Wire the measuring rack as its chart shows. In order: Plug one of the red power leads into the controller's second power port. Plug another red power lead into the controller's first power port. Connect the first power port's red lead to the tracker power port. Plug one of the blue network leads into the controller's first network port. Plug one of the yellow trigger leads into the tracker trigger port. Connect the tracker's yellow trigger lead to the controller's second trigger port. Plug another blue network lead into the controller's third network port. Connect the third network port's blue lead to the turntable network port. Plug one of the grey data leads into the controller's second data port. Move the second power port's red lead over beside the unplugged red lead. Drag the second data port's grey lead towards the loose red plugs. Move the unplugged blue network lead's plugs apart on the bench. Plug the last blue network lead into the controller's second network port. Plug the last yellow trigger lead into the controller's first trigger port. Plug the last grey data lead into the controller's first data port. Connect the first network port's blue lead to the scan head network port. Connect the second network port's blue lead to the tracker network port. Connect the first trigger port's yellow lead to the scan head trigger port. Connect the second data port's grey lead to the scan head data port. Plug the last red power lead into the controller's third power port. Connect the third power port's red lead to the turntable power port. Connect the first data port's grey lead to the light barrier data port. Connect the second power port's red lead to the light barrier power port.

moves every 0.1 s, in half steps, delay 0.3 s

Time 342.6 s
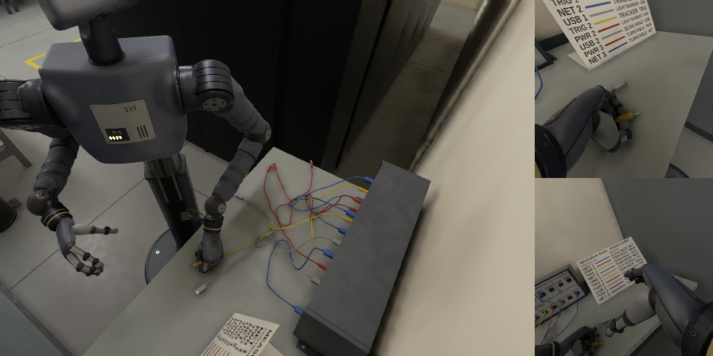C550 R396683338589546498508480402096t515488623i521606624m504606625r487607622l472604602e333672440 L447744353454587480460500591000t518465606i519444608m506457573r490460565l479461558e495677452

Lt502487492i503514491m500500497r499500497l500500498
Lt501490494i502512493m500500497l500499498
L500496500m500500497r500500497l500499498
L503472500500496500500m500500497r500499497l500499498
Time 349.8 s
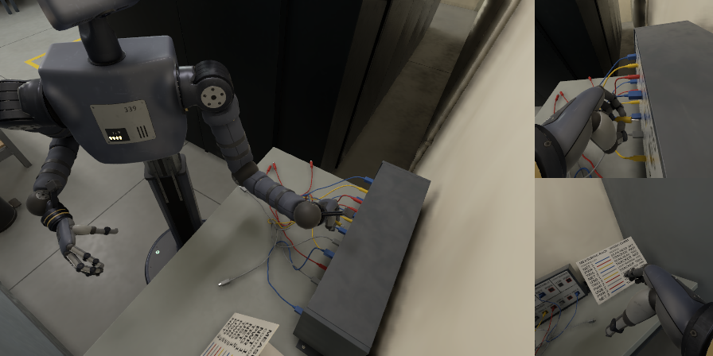C550 R396683338589546498508480402096t515488623i521606624m504606625r487607622l472604602e333672440 L562703373545588489477500403000t510465606i519447607m507454562r490456556l478458551e485688412

hold
L505500496503498498500
L509500496508496497500
L509500496
L508500497
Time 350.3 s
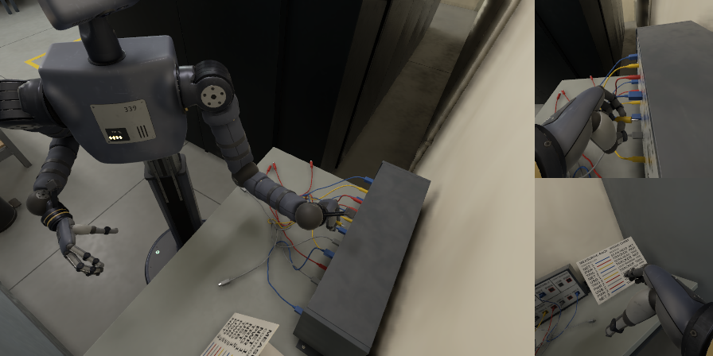C550 R396683338589546498508480402096t515488623i521606624m504606625r487607622l472604602e333672440 L562703373546588490479500402000t510465606i519447607m507454562r490456556l478458551e486688410

L508500497
L508498497
L504494495
L501494494
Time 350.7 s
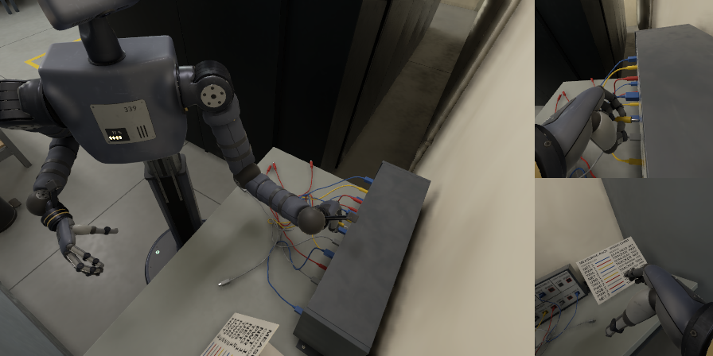C550 R396683338589546498508480402096t515488623i521606624m504606625r487607622l472604602e333672440 L564704372547588494480504402000t510465606i519447607m507454562r490456556l478458551e487688408

L505496494
L508500494t506487494i503514490m500501501
Lt506485492i503516488
L505500496t507483490i504518485
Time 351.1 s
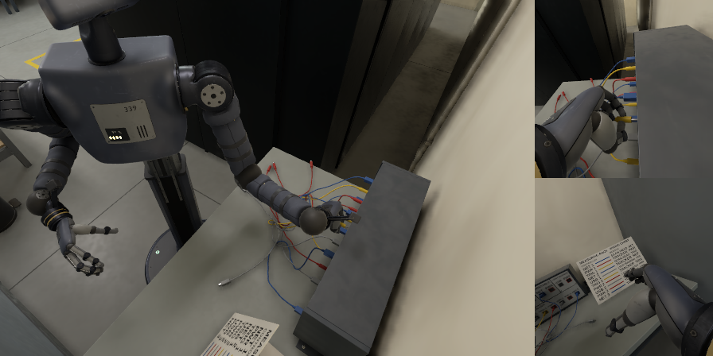C550 R396683338589546498508480402096t515488623i521606624m504606625r487607622l472604602e333672440 L565703371547588494480503402000t510465606i519446608m507454562r490456556l478458551e488687407

Lt507480489i504520484
L505500496t508479487i505521482
Lt508478487i505522481
hold
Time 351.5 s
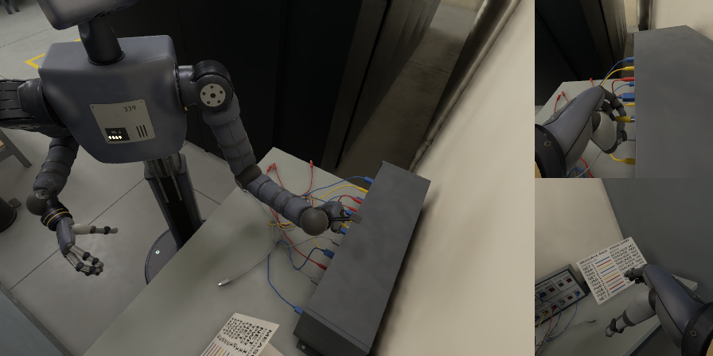C550 R396683338589546498508480402096t515488623i521606624m504606625r487607622l472604602e333672440 L566703371547588494481503402000t509464606i519446608m507455563r490456556l478458551e489687407

L502498496500502500500
L501496494498508501500
L500492493498512501500
L501492492498516501500
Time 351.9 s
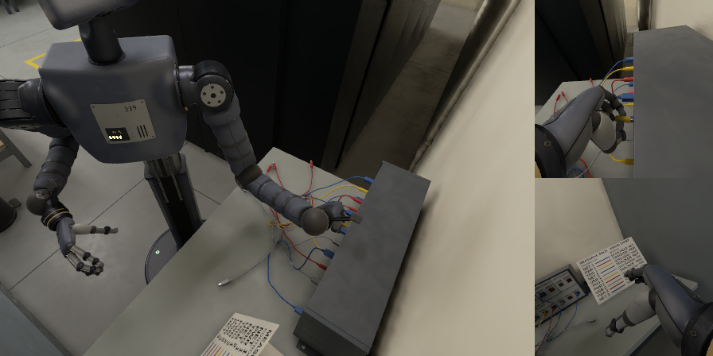C550 R396683338589546498508480402096t515488623i521606624m504606625r487607622l472604602e333672440 L566703371547588494481503402000t508463605i519447607m507455563r490456556l478458551e489687407

L503494488499520498500t512476484i505522482
L505496486499520498500
L507496482499520498500e496502508
L510496480500522500500e492502503
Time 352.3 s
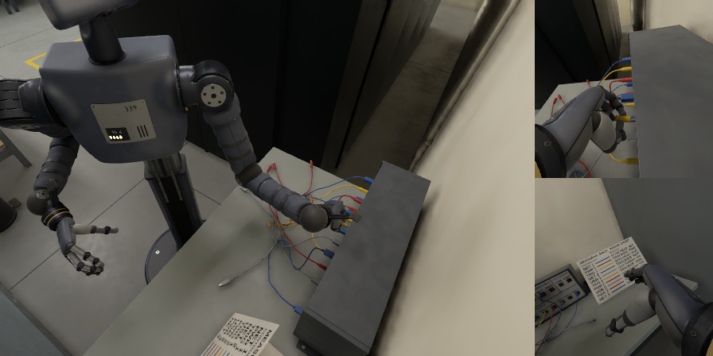C550 R396683339589546498508480402096t515488623i521606624m504606625r487607622l472604602e333672440 L566702371545589490474502404000t508463605i519446608m507455563r490456556l478458551e489687409

L512496479500520500500e493502500
L516496478499516498500
L518498477499510498500
L519498476499508498500
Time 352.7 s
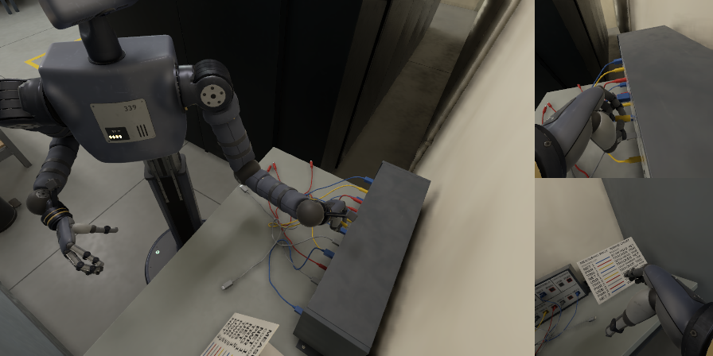C550 R396683339589546498508480402096t515488623i521606624m504606625r487607622l472604602e333672440 L566702370543589484461502408000t509462606i519445608m507455563r490456556l478458551e487688412

L522498473499508498500
L521498474
hold
Li506526480
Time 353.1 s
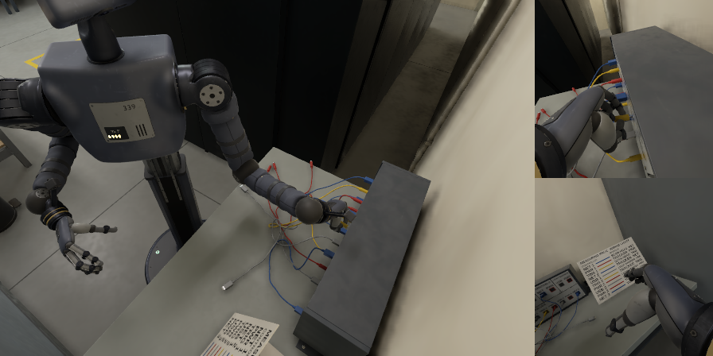C550 R395683339589546498508480402096t515488623i521606624m504606625r487607622l472604602e333672440 L567702369542589481455502411000t509462605i518444609m507455563r490456556l478458551e487688413

hold
L516498478t510482490i505521486
L508498491500502500500t504494497i502508496
L500500503502500499500t500501500i500499500
L498500504t500502500i500498500
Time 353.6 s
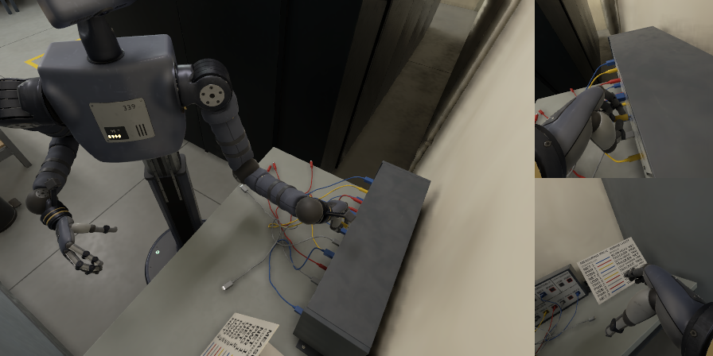C550 R395683339589546498508480402096t515488623i521606624m504606625r487607622l472604602e333672440 L567702369542588480454502411000t508461604i518443609m507455563r490456556l478458551e487688413

Lt500503500i499497500
L500500503t500504501i499497500
L501500504t504509501i499492498m500501505r500500503l500501501
Lt507507501i500494498m500501506r500502505l501502506
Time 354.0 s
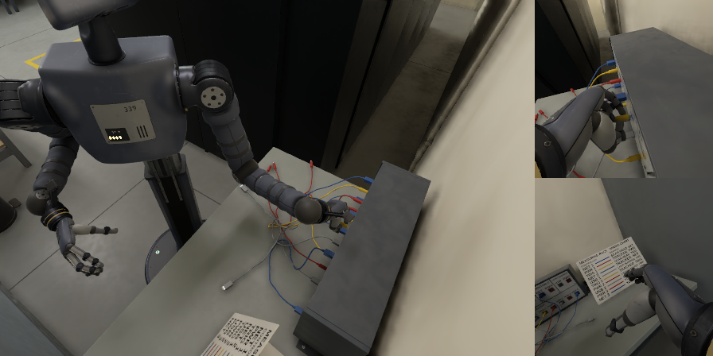C550 R396683338589546498508480402096t515488623i521606624m504606625r487607622l472604602e333672440 L567702369543588480454503411000t508463605i518441610m507455563r490456556l478458551e486689414

R502500499 Lt507503501i500497499m500500506r500503507l500501504
Lt505500501m500500506r500501504l500501503
Lt503499500m500500505r500500502l501502503
R498500501 L499500498r500500502
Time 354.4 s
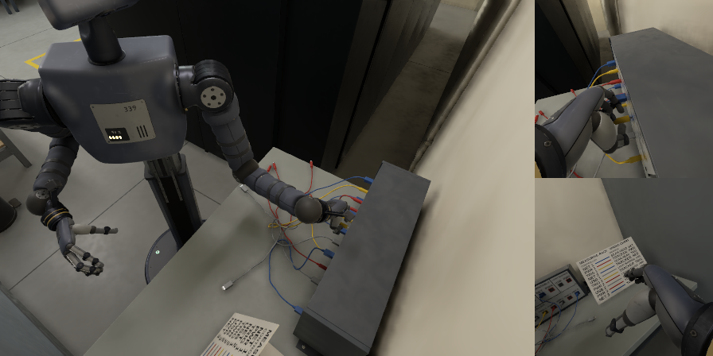C550 R396683338589546498508480402096t515488623i521606624m504606625r487607622l472604602e333672440 L567701369543588481454503411009t510470606i517436608m507456565r490457557l478459551e486689414

L497500500m500500502r500500502
L488502504497504500500t501500500r500500502l500500501
L480502510496510498500r500500502l500499501
L475502514495512496500
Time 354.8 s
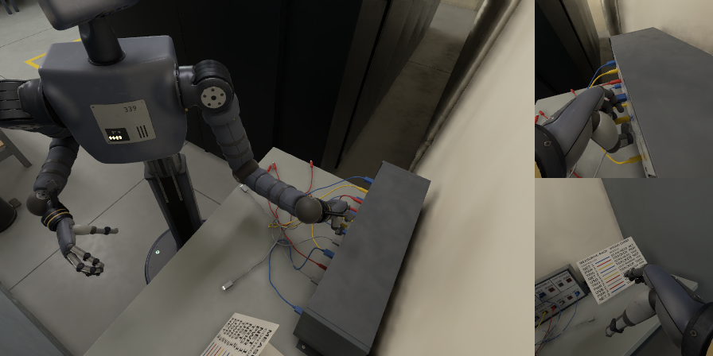C550 R396683338589546498508480402096t515488623i521606624m504606625r487607622l472604602e333672440 L567702369543588481454503411011t517471606i518435608m507456573r490459563l479462557e486689414

L475502514495510496500r500501501l500499501
L485500506496506498500
L496500501
hold
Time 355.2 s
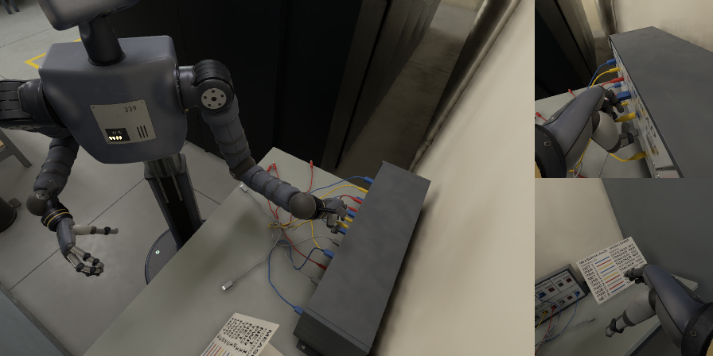C550 R396683338589546498508480402096t515488623i521606624m504606625r487607622l472604602e333672440 L563702371543587476449502414011t517471606i518435608m507456574r490459566l479461559e482689419

hold
Lt500496500i500505500
L500500500t500495500
L505500496i501505500
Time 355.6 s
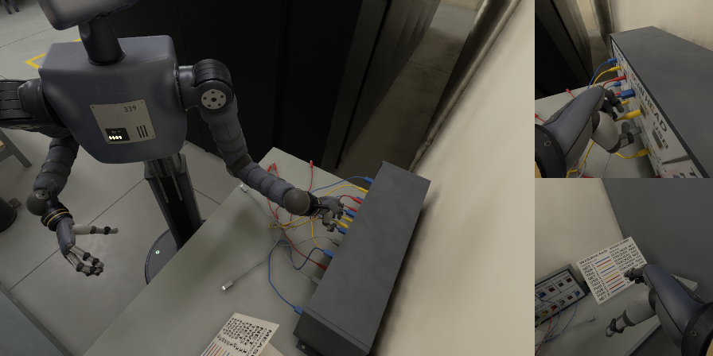C550 R396683338589546498508480402096t515488623i521606624m504606625r487607622l472604602e333672440 L561702372543586473446501416011t517471606i518435608m507456574r490460566l479461559e480690422

L508500494i501506500
L508500494t500499500
L508500494t500499500i500506500
L508498494t500497500i500500499
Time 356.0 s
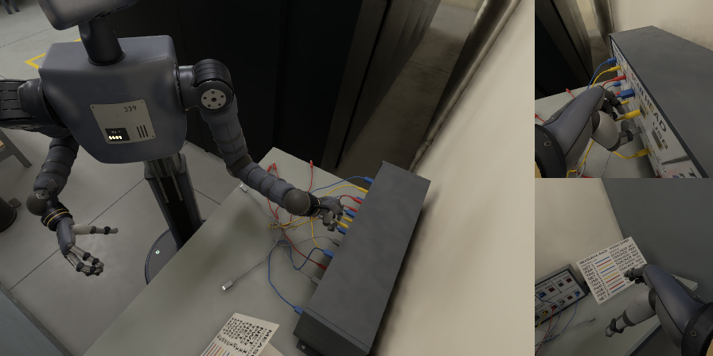C550 R396683338589546498508480402096t515488623i521606624m504606625r487607622l472604602e333672440 L561702372543586473446501416005t517468606i518439608m507456574r490460566l479461559e480690422

L507498492t501497498i501505497
L508500491t502488493i503513491m500500497r500500498l500500498
L508500491t503481487i505521485r500500497l501500497
L510498490t503478485i505523483m500500497
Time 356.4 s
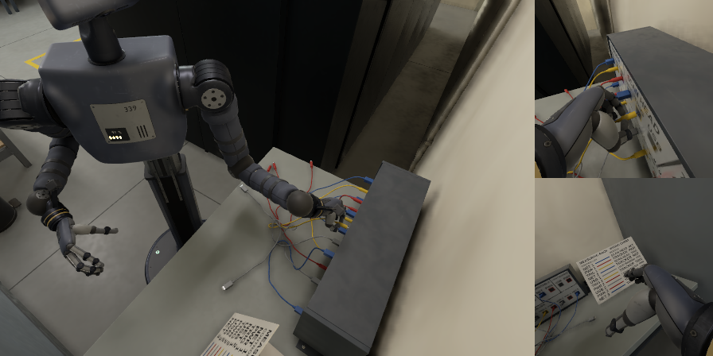C550 R396683338589546498508480402096t515488623i521606624m504606625r487607622l472604602e333672440 L563702370543586473447501415001t517466607i518443609m507456574r490460566l479461559e481690420

L512498489t504477485m500500497r500500497l501499497
L512500489m500500497r500500497
Lm500500497l500500498
Li505524482m500500497r500500497l500500498
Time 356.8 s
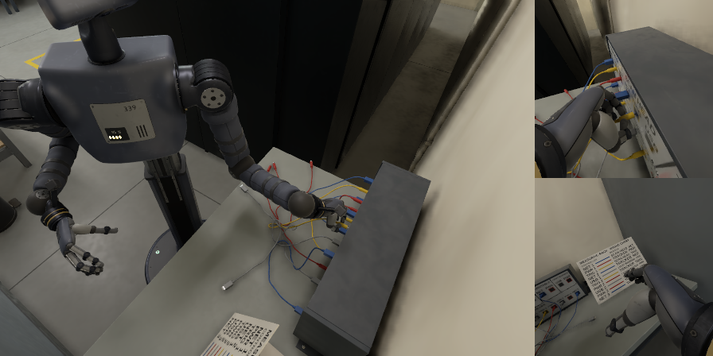C550 R396683339589546498508480402096t515488623i521606624m504606625r487607622l472604602e333672440 L564702370543587474447501415000t517465606i518443608m507456571r490460563l479461557e482689419

hold
L510500490m500500497r500499497l500499498
L513500488
L514500485m500500497r500499498l500499498
L515500484500502500500
